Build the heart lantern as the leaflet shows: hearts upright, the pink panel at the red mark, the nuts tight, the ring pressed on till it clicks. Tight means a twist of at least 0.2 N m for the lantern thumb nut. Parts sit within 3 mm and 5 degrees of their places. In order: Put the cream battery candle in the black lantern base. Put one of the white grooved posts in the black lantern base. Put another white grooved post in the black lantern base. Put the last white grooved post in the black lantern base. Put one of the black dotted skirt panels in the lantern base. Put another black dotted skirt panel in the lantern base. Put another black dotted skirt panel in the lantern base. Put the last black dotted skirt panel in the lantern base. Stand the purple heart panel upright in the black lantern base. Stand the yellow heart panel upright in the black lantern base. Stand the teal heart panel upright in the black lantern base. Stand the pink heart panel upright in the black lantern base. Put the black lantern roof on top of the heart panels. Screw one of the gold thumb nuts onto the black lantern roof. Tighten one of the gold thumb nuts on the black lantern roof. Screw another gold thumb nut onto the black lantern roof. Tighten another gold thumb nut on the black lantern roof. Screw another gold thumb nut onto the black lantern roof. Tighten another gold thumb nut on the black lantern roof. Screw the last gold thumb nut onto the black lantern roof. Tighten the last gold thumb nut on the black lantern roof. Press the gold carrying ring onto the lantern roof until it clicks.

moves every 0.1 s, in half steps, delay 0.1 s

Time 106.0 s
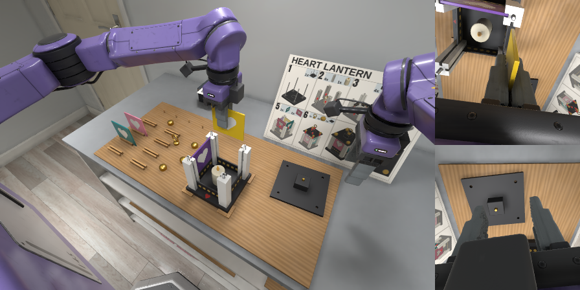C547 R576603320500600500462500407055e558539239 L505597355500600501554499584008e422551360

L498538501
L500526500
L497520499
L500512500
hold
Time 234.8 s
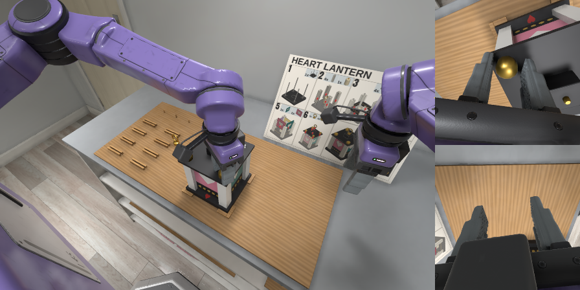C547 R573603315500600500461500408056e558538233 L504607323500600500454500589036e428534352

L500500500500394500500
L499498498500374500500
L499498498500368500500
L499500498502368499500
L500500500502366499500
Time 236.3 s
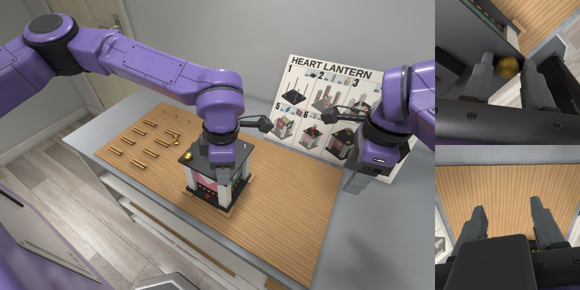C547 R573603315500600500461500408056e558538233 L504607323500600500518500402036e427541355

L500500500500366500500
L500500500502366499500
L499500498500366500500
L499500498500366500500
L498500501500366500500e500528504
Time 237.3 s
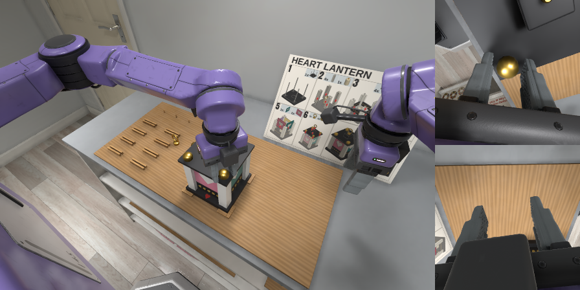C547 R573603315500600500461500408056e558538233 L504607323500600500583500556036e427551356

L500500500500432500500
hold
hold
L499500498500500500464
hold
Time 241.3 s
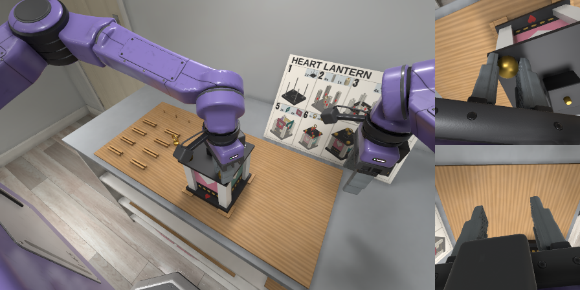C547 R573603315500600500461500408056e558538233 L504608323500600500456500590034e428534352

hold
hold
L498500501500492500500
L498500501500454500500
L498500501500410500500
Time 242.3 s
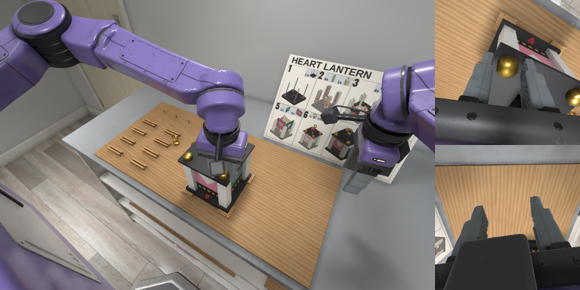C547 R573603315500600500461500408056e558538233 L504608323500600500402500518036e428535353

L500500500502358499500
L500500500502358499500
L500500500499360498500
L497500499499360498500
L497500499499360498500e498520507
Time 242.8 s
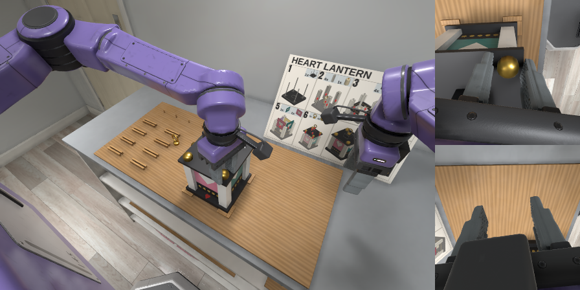C547 R573603315500600500461500408056e558538233 L504608323500600500435500424036e428537354

L500500500500360500500
L500500500500360500500
L500500500500360500500
L500500500500360500500
L499500498500360500500
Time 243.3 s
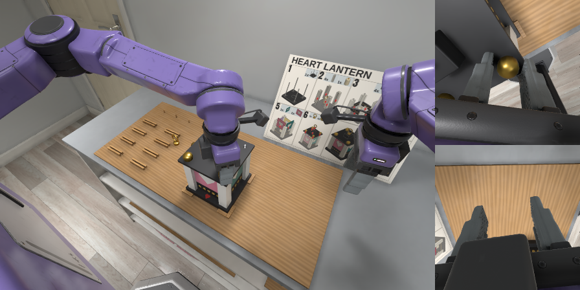C547 R573603315500600500461500408056e558538233 L504608323500600500543500410036e427542355

L500500500500358500500
L500500500500358500500
L500500500500360500500
L498500501502360499500
L498500501500360500500
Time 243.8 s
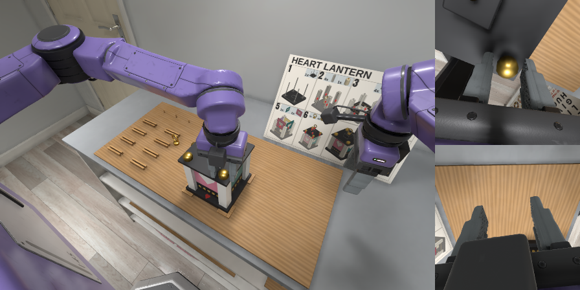C547 R573603315500600500461500408056e558538233 L504608323500600500600500492036e427546356

L498500501500360500500e498534505
L500500500500368500500
L500500500500406500500
L500500500500450500500
hold
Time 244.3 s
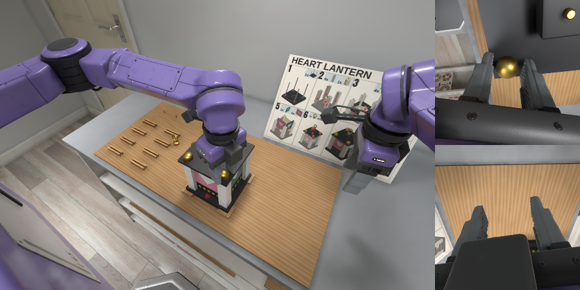C547 R573603315500600500461500408056e558538233 L504608323500600500574500568036e427552356

L500500500500498500464
hold
hold
L500500500
L500500500500508500500
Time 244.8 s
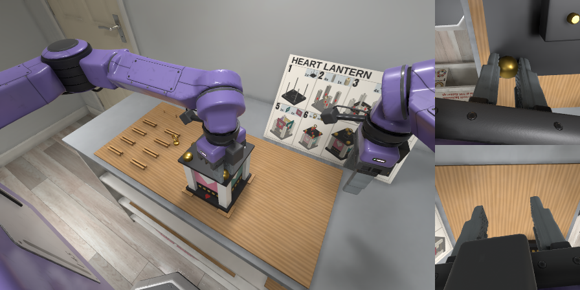C547 R573603315500600500461500408056e558538233 L504608323500600500573500569024e427552356

L500500500500544500500
L500500500500586500500
L500500500500618500500
L500500500500630500500
L500500500500632500500
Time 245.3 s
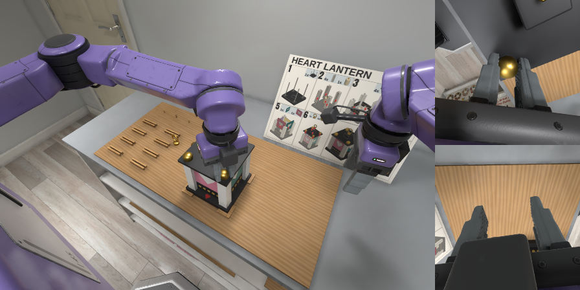C547 R573603315500600500461500408056e558538233 L504608323500600500599500516023e427548356

L499500498502634499500
L499500498502634499500
L499500498502634499500
L499500498500634500500
L497500499501632502500
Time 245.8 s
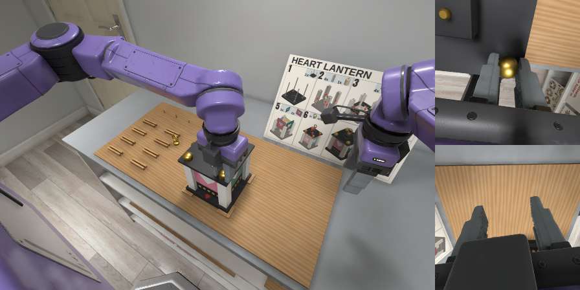C547 R573603315500600500461500408056e558538233 L504608323500600500575500433023e427544356

L498500501501632502500
L498500501501632502500
L498500501500634500500
L498500501500634500500
L498500501500634500500
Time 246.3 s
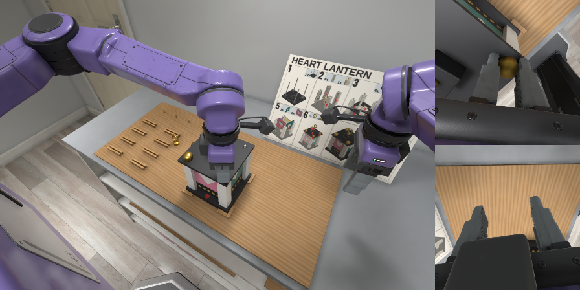C547 R573603315500600500461500408056e558538233 L504608323500600500476500403023e427539355

L498500501500634500500
L498500501500634500500
L498500501500634500500
L498500501500632500500
L498500501500632500500
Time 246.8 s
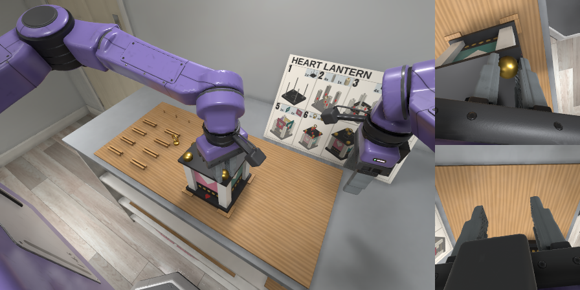C547 R573603315500600500461500408056e558538233 L504608322500600500409500458023e427537354

L498500501500632500500
L498500501500626500500
L500500500500590500500
L501500502500548500500
hold
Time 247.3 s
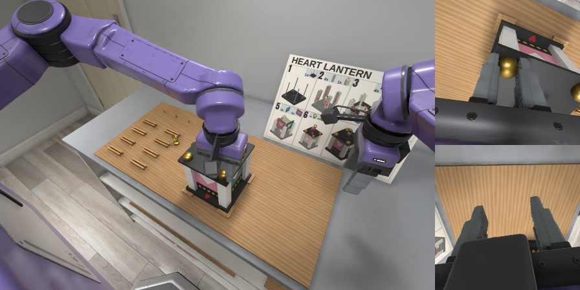C547 R573603315500600500461500408056e558538233 L504608322500600500409500542024e428535353

hold
hold
L500500500502504499517
hold
hold
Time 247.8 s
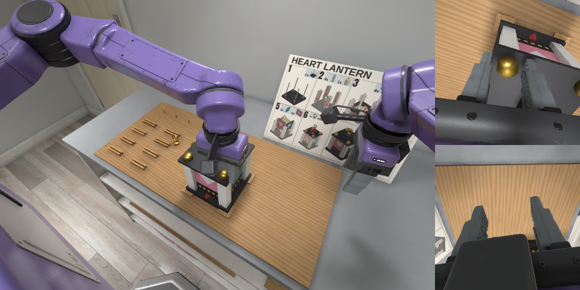C547 R573603315500600500461500408056e558538233 L504608323500600500410500544041e428535353

L500500500500500500500
L498496501
L499480503500496500500
L496462508500490500500
L488446526500458500500
L479442548500422500505
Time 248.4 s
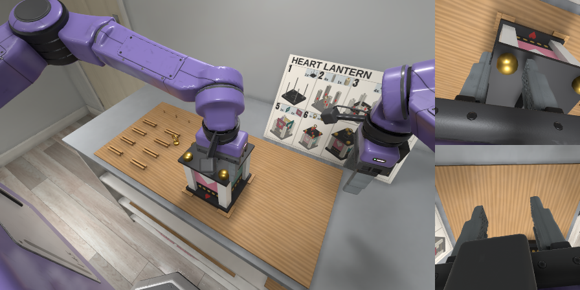C547 R573603315500600500461500408056e558538233 L504604323500600501409500541041e426532353

L469452567500390500500
L467466578500374500497
L464484582498368501500
L466494581500368500500
L466502581500368500500
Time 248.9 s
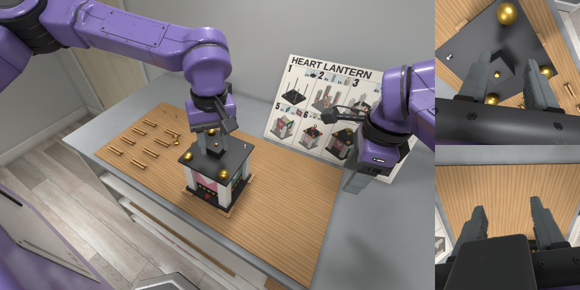C547 R573603315500600500461500408056e558538233 L497596338500600500408500460043e415530359

L466506581500366500500
L464510582500366500500
L464510582500366500500
L464512582500368500500
L466512581500366500500
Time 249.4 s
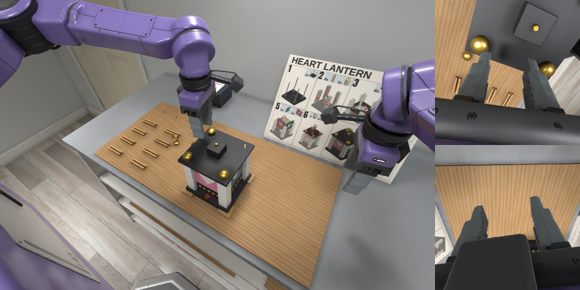C547 R573603315500600500461500408056e558538233 L490597355500600500483500401043e405533364

L466516581501366502500e464528518
L467524578501370502500e469530516
L469554571501384502500
L474586561502402499500
L478612551502418499500
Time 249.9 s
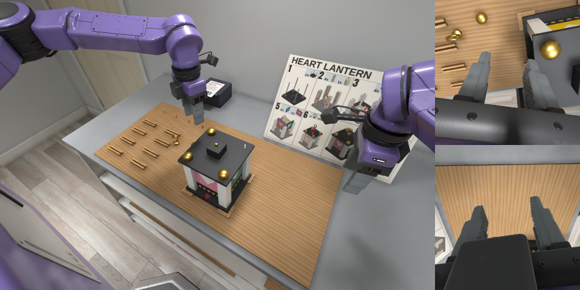C547 R573603315500600500461500408056e558538233 L482604372500600499570500429043e399540367

L482622545502428499500
L483624540500432500500
L484620538500436500500
L486600531500448500500
L489574523502462499500
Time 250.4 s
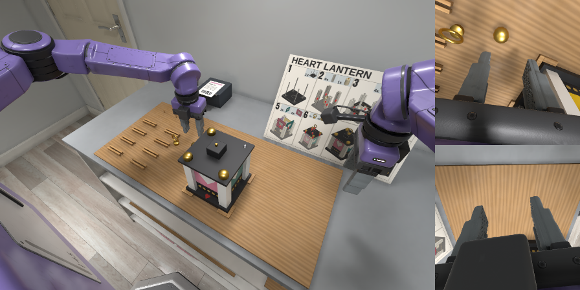C547 R573603315500600500461500408056e558538233 L478629381500600500597500474043e398554369

L494542513502478499500
hold
hold
hold
L499520498
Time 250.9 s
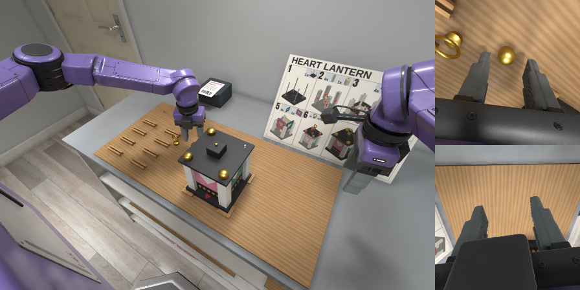C547 R573603315500600500461500408056e558538233 L477637383500600500599500488043e398557369

L499538498
L499550496
L499544498
L499528498
hold
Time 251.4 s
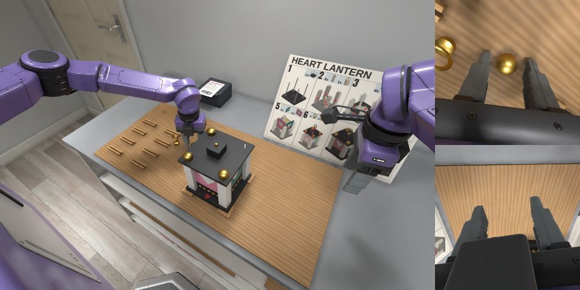C547 R573603315500600500461500408056e558538233 L477645383500600500599500487043e400562368

hold
L500500500499498498460
L500500500499498498460
L500502500500500500473
hold
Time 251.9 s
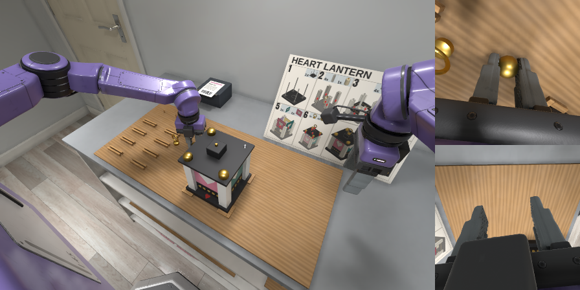C547 R573603315500600500461500408056e558538233 L477645383501600500599499488023e399562368

hold
hold
L500482500500498500500
L503460497500494500500
L513422489499482498500
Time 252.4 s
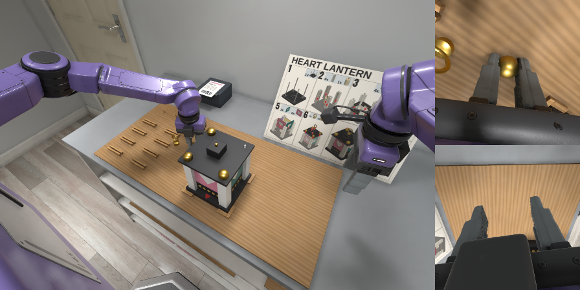C547 R573603315500600500461500408056e558538233 L477644383500600500599500488023e400562368

L524396478499470498500
L530378472500458500500
L532376467501454502500
L534374466500452500500
L536378465498448501500
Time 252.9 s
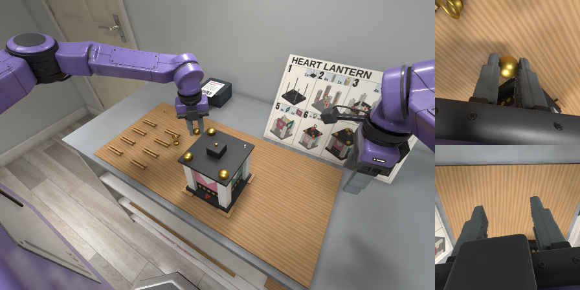C547 R573603315500600500461500408056e558538233 L483619377501600501599499517023e401549368

L543382461498440501500
L550394452498428501500
L562426443500414500500
L570460436500404500500
L575488432500396500500
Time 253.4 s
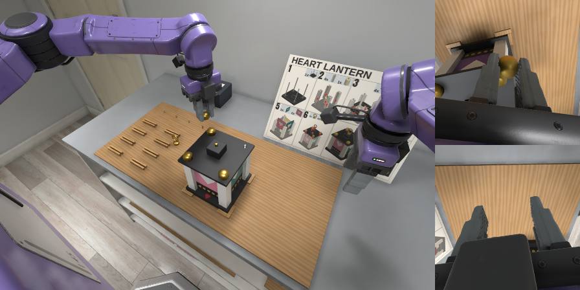C547 R573603315500600500461500408056e558538233 L493600369501600500580499561023e408542365

L576498429500394500500
L576502429499394498500
L576506429499394498500
L574508430499394498500
L569512434499400498500
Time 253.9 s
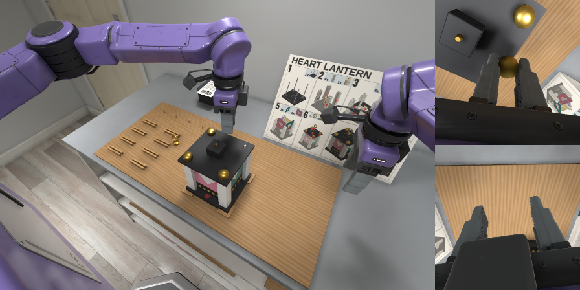C547 R573603315500600500461500408056e558538233 L511600352500600500506500600023e427545355

L554518450499424498500
L534526470499452498500
L515522488
hold
hold
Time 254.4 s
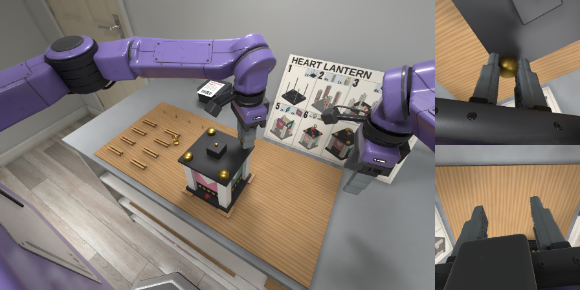C547 R573603315500600500461500408056e558538233 L519604345500600500470500595023e435548350

hold
hold
R508500488
R519500476
R536500455
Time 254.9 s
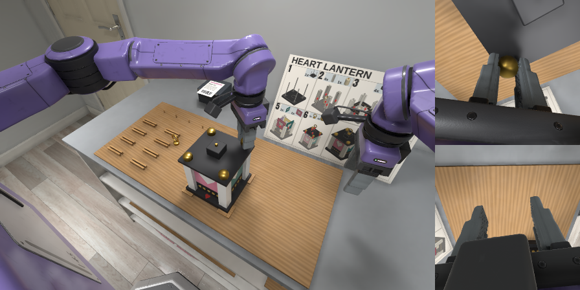C547 R575603313500600500461500408056e558539232 L519604346501600500470501595023e435549350

R546500440
R546500440
R536500453
R522498473
R508498488500500500500
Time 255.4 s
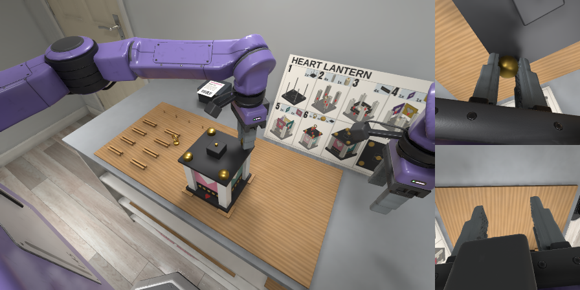C547 R583603303500600500462500408056e558540223 L519604345501600500470500595023e435549350

hold
hold
hold
L499504498503500497500e490528508
Re500504500 L498508501505500490500e483550517
Re500502500 L498510501506500487500e480560520
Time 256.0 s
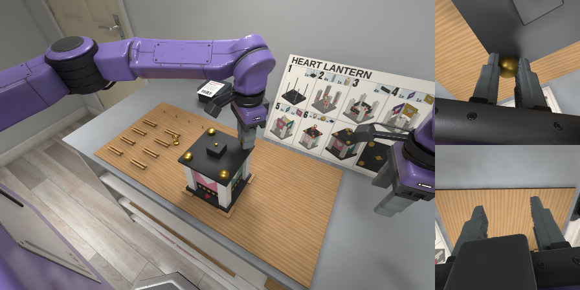C547 R583603302500600500461500408056e558541223 L519604345502600500470500595023e434552351

L499508503506500487500e480550516
L499512503
L500512500503506497500
L500510500504546500500
L500506500508590504500
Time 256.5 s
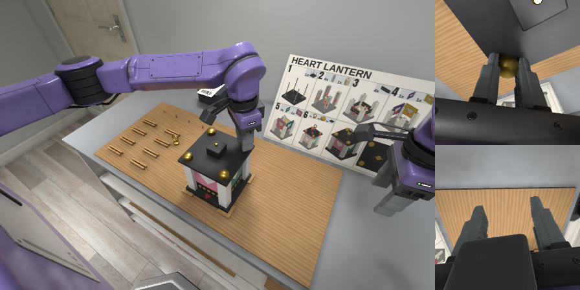C547 R583603303500600500461500408056e558540223 L519606346508600504471499596023e431559353

L500500500510626505500
L498500501515636505500
L498500501517640505500
L498500501517640505500
L500498500516642503500
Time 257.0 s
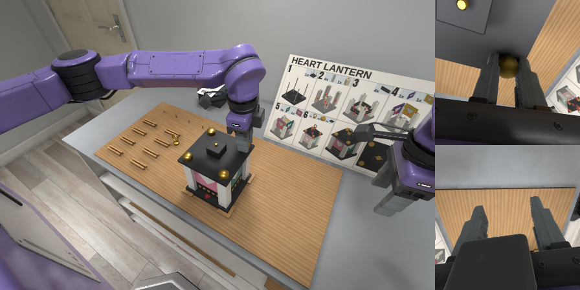C547 R583603303500600500461500408056e558540223 L519607346508600502550494586024e431555353

L500498500514640503500
L500498500514640503500
L500498500514640503500
L500498500513642501500
L500498500511642502500
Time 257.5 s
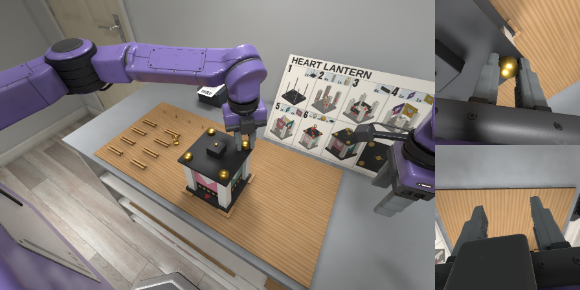C547 R583603303500600500461500408056e558540223 L519607346507600503599493489024e431549353

L500498500511640502500
L500498500512640504500
L500498500512640504500
L500498500512640504500
L500498500512640504500
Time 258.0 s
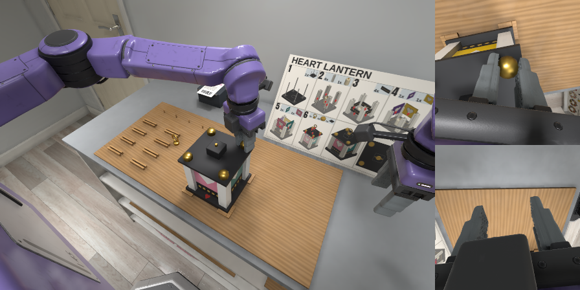C547 R583603303500600500461500408056e558540223 L519607346508600503540500408024e431546353

L500500500513640506500
L498500501515642505500
L498500501517642505500
L500500500517642505500
L500500500517640505500
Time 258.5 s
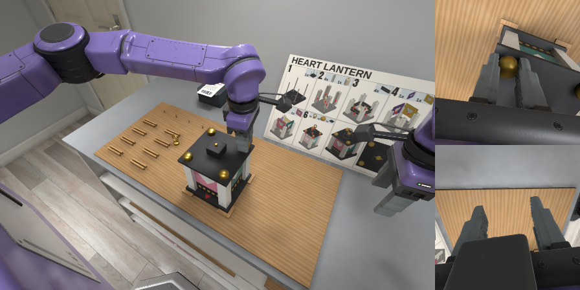C547 R583603303500600500461500408056e558540223 L519607346508600502441507420024e431543352

L500500500516640503500
L500500500514640503500
L500498500512640504500
L500498500512640504500
L500498500512640504500
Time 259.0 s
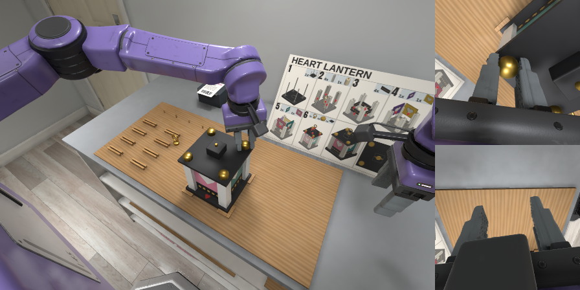C547 R583603303500600500461500408056e558540223 L519607346507600504401507511024e432540351

L500498500510634503500
L500498500508594504500
L500498500504550500500
hold
hold
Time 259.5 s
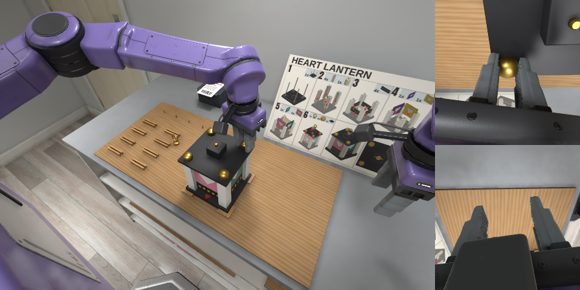C547 R583603303500600500461500408056e558540223 L519607346508600504434503575024e431539351

L500498500500500500500
hold
hold
L500500500498500501515
L500500500498500501513
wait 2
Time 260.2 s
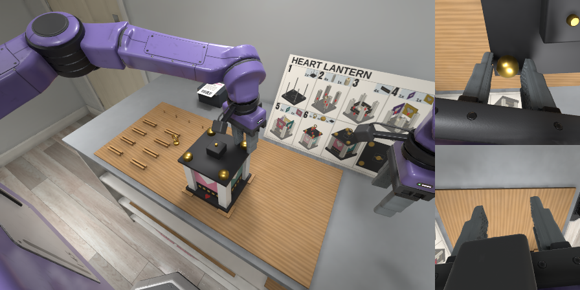C547 R583603303500600500461500408056e558540223 L519607346508600503434503575037e432539351

L497500499500492500500
L497500499497456499500
L498498501494414496500e500510504
L500498500490382495500
R500500500 L500500500490370495500
L500500500490368495500
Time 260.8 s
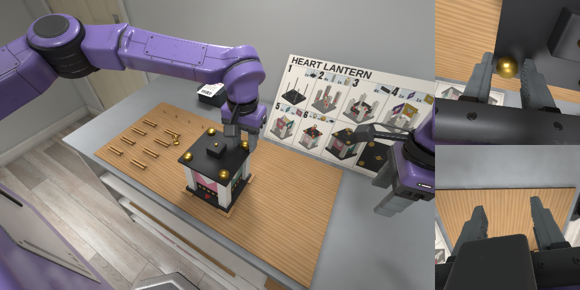C547 R583603303500600500461500408056e558540223 L519607346508600503406507535037e431541352

L500500500490368495500
L500500500490368495500
L500500500489368493500
L500500500489368493500
L498500501487368494500
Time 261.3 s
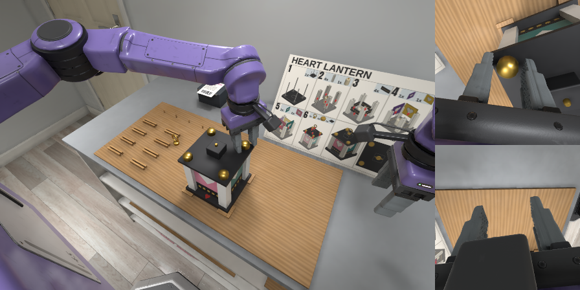C547 R583603303500600500461500408056e558540223 L519607346508600504420509441037e431543352

L498498501488368496500
L500500500488368496500
L500500500490368495500
L500500500490368495500
L500498500490366495500
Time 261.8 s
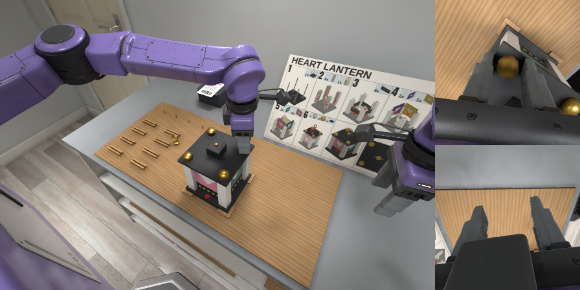C547 R583603303500600500461500408056e558540223 L519607346508600503505503400037e431545353

L498500501488366496500
L500500500490366495500
L500500500490368495500
L500500500490368495500
L499500498488368496500e499526503
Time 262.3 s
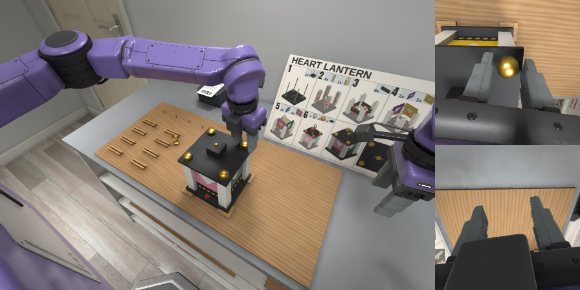C547 R583603303500600500461500408056e558540223 L519607346508600504581495441037e431547353

L498500501488368496500
L498500501488368496500
L500500500490368495500
L500500500490368495500
L500498500490368495500
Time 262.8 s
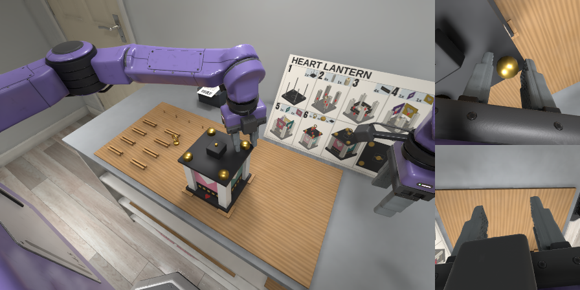C547 R583603303500600500461500408056e558540223 L519607346508600503593491535037e431552354

L500500500490374495500
L500500500492410496500
hold
L499500498498486501500
L498500501500498500464
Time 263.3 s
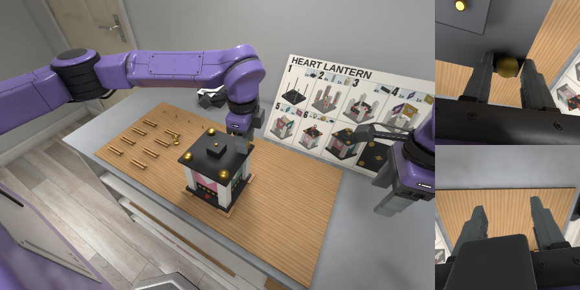C547 R583603303500600500461500408056e558540223 L519607346509600504540493591037e431556353

hold
hold
hold
L498500501501508502500
L498500501503544503500
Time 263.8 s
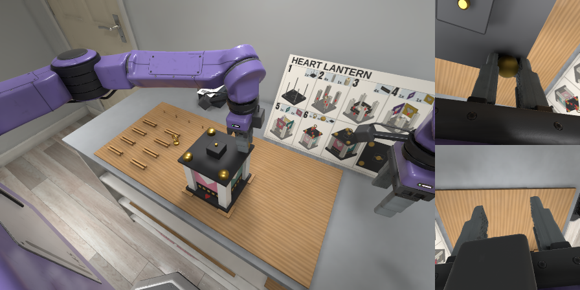C547 R583603303500600500461500408056e558540223 L519607346509600504540493591025e431556353

L498500501508586504500
L500500500510618503500
L500500500512630504500
L500500500513634501500
L500500500513634501500
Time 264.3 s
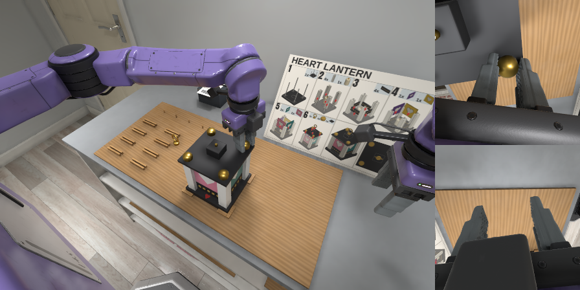C547 R583603303500600500461500408056e558540223 L519607346507600502589493545025e431552353

L500500500513634501500
L500500500511632502500
L500500500511632502500
L500500500510632505500
L500500500512632504500
